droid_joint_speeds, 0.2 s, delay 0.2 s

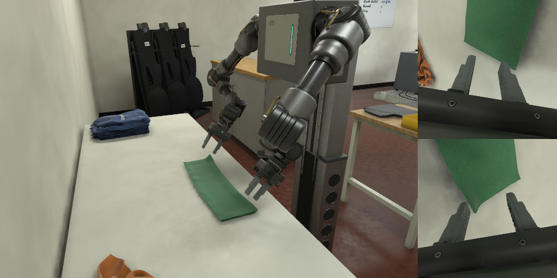R joints 26 47 -110 118 56 -63 -32, 331 -263 873, 56 1 -83, 82 -10 56, 55. L joints 52 21 -130 115 -57 -95 94, 326 191 877, 66 0 -75, -75 0 -66, 35. Torso joints 941. Base. Camera 757 998 1446, -30 -88 -36, -94 33 -2

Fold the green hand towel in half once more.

[0.23, 0.15, 0.64, 0.11, -2.50, -0.11, 2.11, 0.40, 0.11, 0.10, 0.12, 0.13, -0.01, 0.16, -0.14, 0.63, -0.001, 0.000, 0.000, 0.00]
